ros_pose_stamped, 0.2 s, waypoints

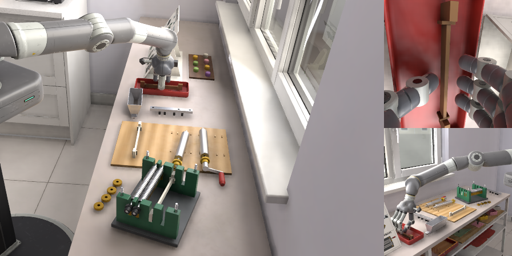R 182 844 40, -19 36 -91, -43 80 41, 24, tips 0 -25 175, 30 22 178, 0 22 178, -30 22 178. Base. Camera 961 -597 858, -32 78 -54, 89 44 10
pose: {position: {x: 0.1825, y: 0.8437, z: 0.0396}, orientation: {x: 0.240, y: -0.948, z: -0.201, w: 0.052}}
gripper: {position: 0.0238}
thumb: {thumb_x: 0.0000, thumb_y: -0.0248, thumb_z: 0.1754}
index: {index_x: 0.0303, index_y: 0.0222, index_z: 0.1778}
middle: {middle_x: 0.0000, middle_y: 0.0223, middle_z: 0.1779}
ring: {ring_x: -0.0303, ring_y: 0.0221, ring_z: 0.1779}
base: {forward: 0.0000, left: 0.0000, turn_left: 0.000}

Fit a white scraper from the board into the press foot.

pose: {position: {x: 0.1855, y: 0.8340, z: 0.0673}, orientation: {x: 0.227, y: -0.954, z: -0.193, w: 0.045}}
gripper: {position: 0.0240}
thumb: {thumb_x: 0.0000, thumb_y: -0.0248, thumb_z: 0.1752}
index: {index_x: 0.0303, index_y: 0.0217, index_z: 0.1777}
middle: {middle_x: 0.0000, middle_y: 0.0219, middle_z: 0.1779}
ring: {ring_x: -0.0303, ring_y: 0.0218, ring_z: 0.1778}
